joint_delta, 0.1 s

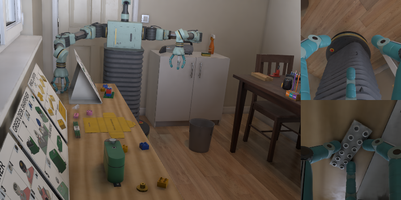R joints 76 44 -85 54 -125 97 83, 595 -425 15, 0 0 -100, 21 98 0, 42, tips 0 -28 146, 27 15 147, -25 15 146. L joints 89 82 -83 129 -125 117 1, 331 395 156, 0 0 -100, 99 -11 0, 76, tips 0 46 147, 39 -23 147, -40 -23 146. Torso joints 253. Base. Camera 2674 -161 598, -95 15 -29, 13 99 7

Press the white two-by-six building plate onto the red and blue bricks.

R502503499507500503501498t500503499i500499499m499499500 L501501500501500500500501t500500500i500500500m501501501 B500500500
